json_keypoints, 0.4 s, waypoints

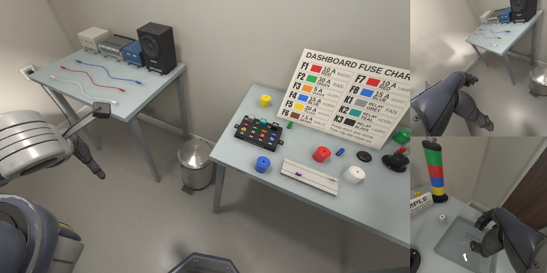R 439 -727 99, 32 -9 -94, -18 -98 3, 33, tips 15 22 124, 23 71 125, 7 71 125, -10 40 66, -21 39 60. L 303 335 234, 8 -5 -100, -58 -82 0, 96, tips 15 12 123, 21 -106 124, 4 -106 125, -13 -107 122, -28 -104 102. Base. Camera 107 12 625, 62 11 -77, 17 -99 0
{"right": {"points": [400.4, -716.6, 212.0, 443.8, -700.9, 98.1, 434.2, -753.4, 99.7], "thumb": [15.1, 22.4, 124.1], "index": [23.3, 70.8, 125.2], "middle": [6.5, 70.7, 125.3], "ring": [-10.0, 40.0, 66.1], "little": [-21.1, 38.8, 59.9]}, "left": {"points": [293.0, 341.6, 353.2, 269.1, 288.0, 233.5, 336.2, 382.6, 233.9], "thumb": [15.0, 12.0, 123.1], "index": [21.1, -105.6, 124.2], "middle": [4.0, -106.2, 125.3], "ring": [-12.6, -106.9, 121.5], "little": [-28.1, -104.4, 102.2]}, "base": [0.0, 0.0, 0.000]}

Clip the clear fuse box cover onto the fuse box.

{"right": {"points": [396.5, -723.2, 202.9, 440.5, -707.6, 89.1, 430.3, -761.0, 90.8], "thumb": [14.3, 21.9, 124.7], "index": [24.2, 71.6, 125.2], "middle": [6.5, 70.8, 125.3], "ring": [-10.0, 40.1, 66.2], "little": [-20.8, 38.7, 59.9]}, "left": {"points": [293.1, 342.1, 353.1, 269.2, 288.3, 233.5, 336.3, 382.9, 233.8]}, "base": [0.3, -0.1, 0.000]}
